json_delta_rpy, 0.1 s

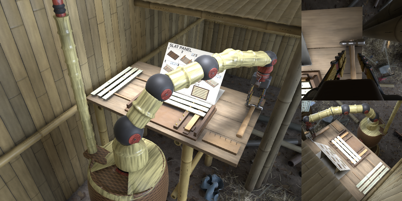R 719 -381 853, -1 1 -100, -2 -100 -1, 42. Base. Camera -522 -485 1713, 66 44 -61, 54 -84 -2

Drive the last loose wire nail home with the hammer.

{"arm": {"position": {"x": 1.5, "y": -1.0, "z": -9.3}}}
